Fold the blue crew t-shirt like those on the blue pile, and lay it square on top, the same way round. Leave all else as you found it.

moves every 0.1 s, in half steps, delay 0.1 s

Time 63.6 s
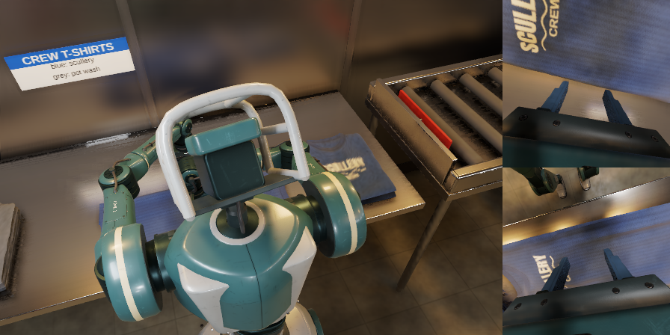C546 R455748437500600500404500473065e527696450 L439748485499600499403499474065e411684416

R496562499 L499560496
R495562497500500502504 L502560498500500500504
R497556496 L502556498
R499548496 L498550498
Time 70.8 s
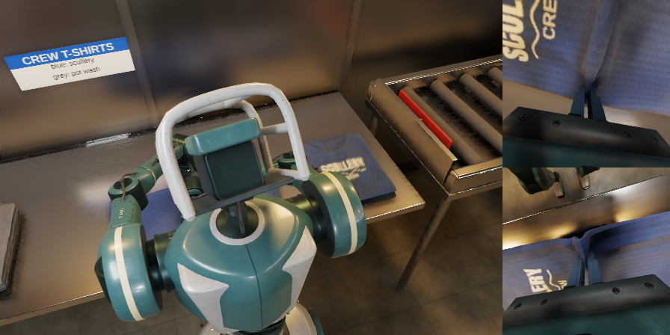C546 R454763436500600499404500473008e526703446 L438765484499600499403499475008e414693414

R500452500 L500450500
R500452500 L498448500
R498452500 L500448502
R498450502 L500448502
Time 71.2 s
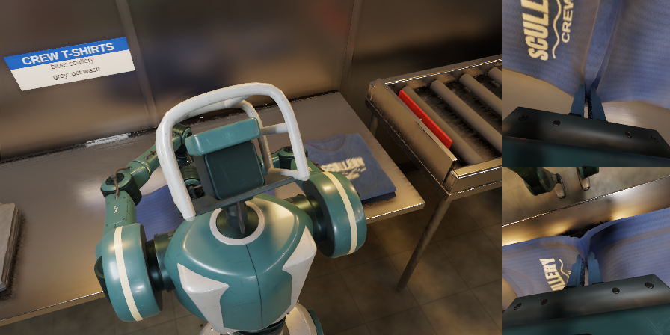C546 R454753436500600499404499473008e526698448 L439754484499600499403499475008e411688414

R498452500 L502450500
R498452500 L500452500e491470504
R498450500 L500452498
R500450500 L498452500
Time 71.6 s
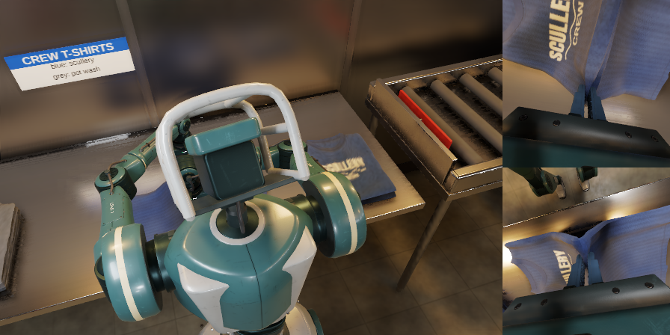C546 R454743436500600499404500473008e525694450 L439743484499600499403499475008e408683415

R500450498 L500450502
R498450498 L500452502
R500450498e496464509 L500450500
R500452498e500452512 L500452500
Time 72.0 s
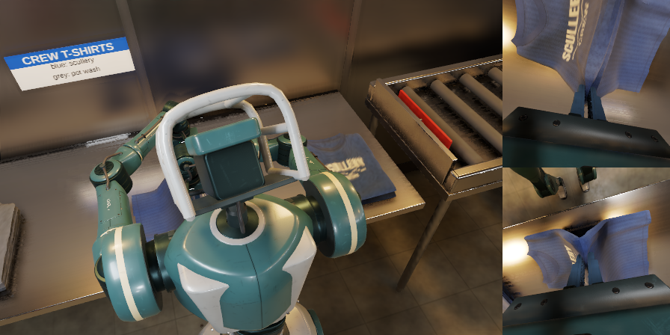C546 R453732436500600499404500473008e524689452 L439732484499600499403499475008e407678416

R502452500500498500500e500454510 L500452500500498500500
R500450502e499454508 L500452500
R498448502498496500500e497448507 L496452501500498500500
R499448504e497450505 L496452501498496500500
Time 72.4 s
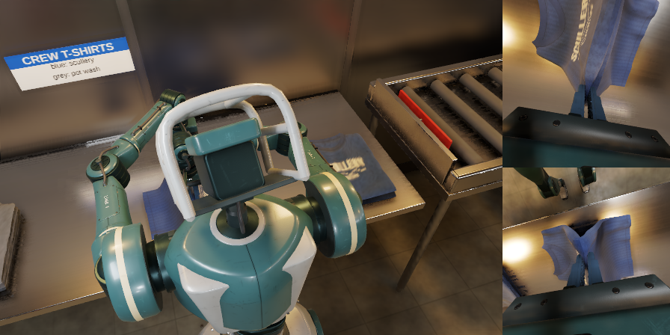C546 R454721436500600499404499472008e523679454 L438722484499600499403499474008e407673416

R501452504500496500500e501450504 L496452501
R505454503e503452504 L498450502500496500500
R504452501500496500500e504456501 L498448502e504482499
R504452501e504454499 L498450502500496500500e506470501
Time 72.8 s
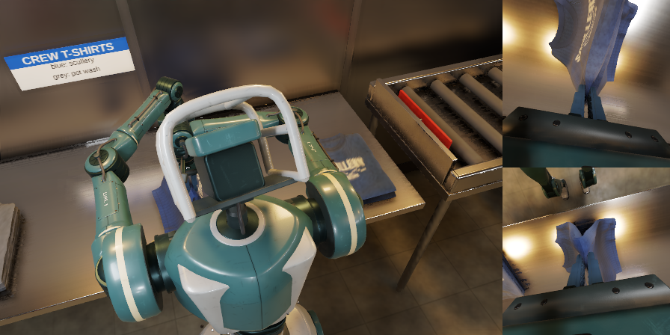C546 R454711437500600499405499469008e523668455 L438712484499600498404499472008e408668416

R505452503500496500500e508448499 L496454501
R505450505 L496450501500496500500
R505450503500496500500 L497450496
R502454502e499462494 L498454498500496500500
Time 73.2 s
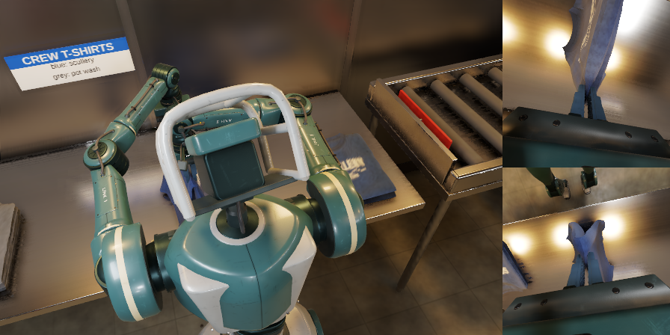C546 R455700437499600499406499467008e525658454 L437701485499600498405499469008e409662417

R503456504500498500500e505452493 L498458500
R503462504500498500500e505460493 L496464501500498500500
R502470502e501480496 L494472501
R500480502500498500500e502490498 L494478503500498500500
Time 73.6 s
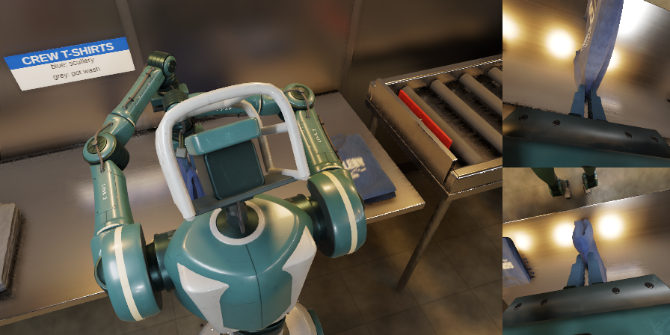C546 R455691438499600499406499465008e526650453 L436692485500600498405499467008e411657417

R501486504 L497484505
R502490502 L500492502
hold
hold
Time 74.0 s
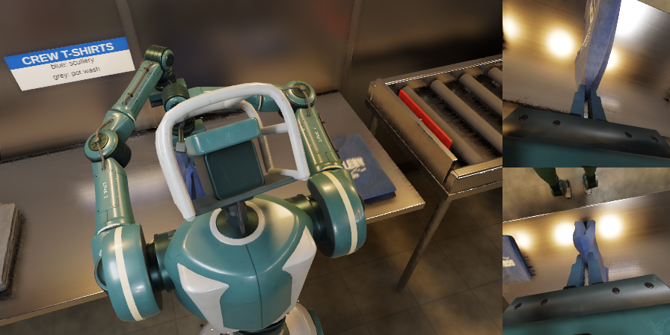C546 R456688438499600499407499465008e526648453 L436688485500600498406499467008e412654417

hold
hold
hold
hold
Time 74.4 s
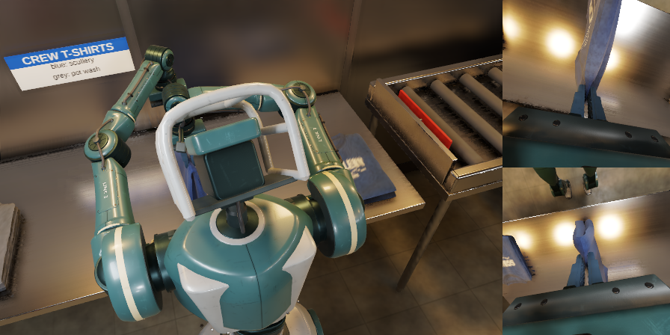C546 R456687438499600499407499465008e526648453 L436688485500600498406499467008e412654417

hold
hold
hold
hold
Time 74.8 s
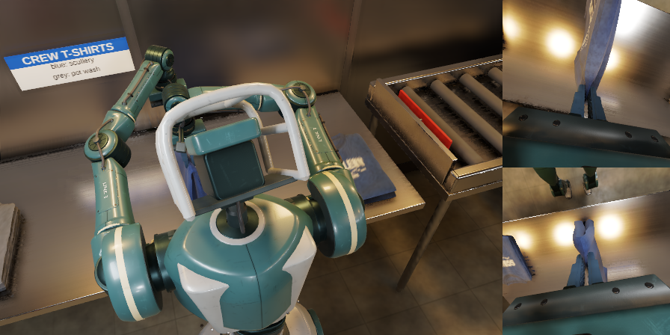C546 R456687438499600499407499465008e526648453 L436689485500600498406499467008e412655417

hold
hold
hold
R500500500
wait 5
R502494502500496498500 L498494500502498500500
R505488503500494498500e503482495 L496488503502496500500
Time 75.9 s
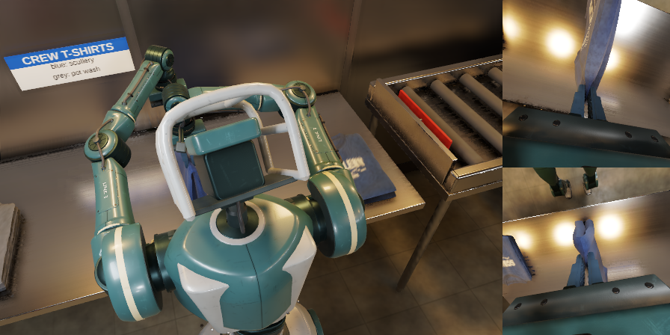C546 R456688438499600499407499465008e526648453 L436689485500600498406499467008e412655417

R505480505502492498500e505472493 L492480503502492498500
R507476507502492498500e507470493 L491476504502490498500
R510470510502488498500e506466491 L487472505501488496500
R511464514503486495500e508458486 L487468505501486496500
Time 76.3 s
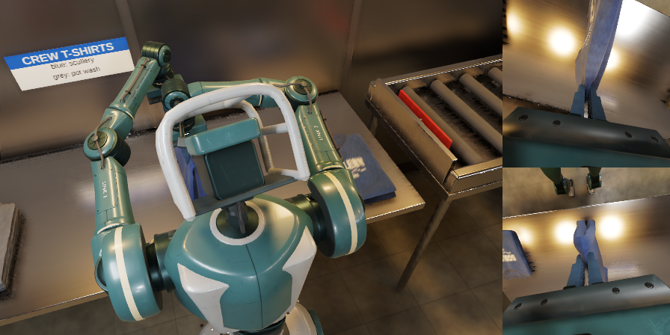C546 R457684439501600500408501460008e526644451 L434685486501600499408500462008e412653417

R511462518503484495500e506462487 L487466506503484495500
R511466518503482495500e506466487 L487468508503482495500
R514472520503482493500e508468486 L486476511503482495500
R514478520503482493500e509466484 L488482510503482495500
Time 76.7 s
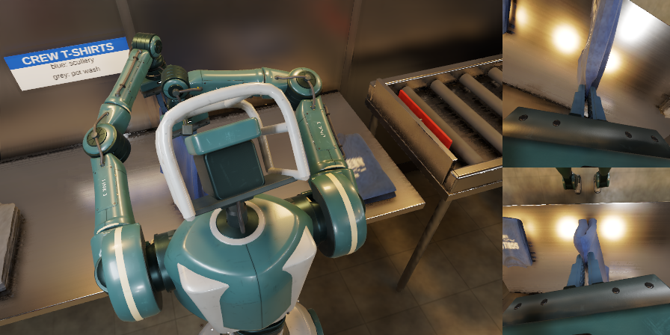C546 R459676443504600502414505449008e528636449 L431678487505600501413504452008e414649416

R514486522505482495500e512470486 L489488508505482495500
R515492524506482497500e511480492 L489492508507482495500
R513492526505482495500 L487494506507482495500
R511494528505482495500 L487494508505482495500
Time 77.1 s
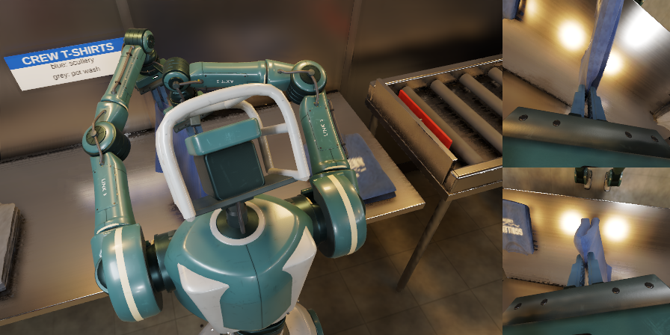C546 R462673448508600506422510439008e530630446 L429675489508600505420509441008e413647416

R510494531507482495500e508492497 L487494508505482495500
R512496530507482495500e508482490 L489494508506484497500
R510494533508482497500e509484492 L489496508508484497500
R510492533506484497500 L489496508507482495500
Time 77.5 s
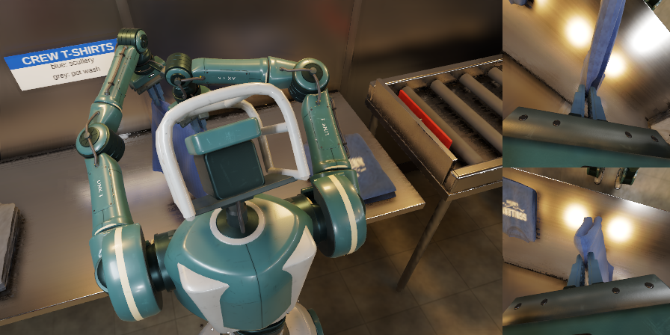C546 R464672455510599512431516430008e531628445 L426674491510599510429515431008e410648415

R510494533505484495500 L489496508505482495500
R512498534505482495500 L492498510505482495500
R510500535507482495500 L492498510506482497500
R511498537507482495500 L491496508506482497500
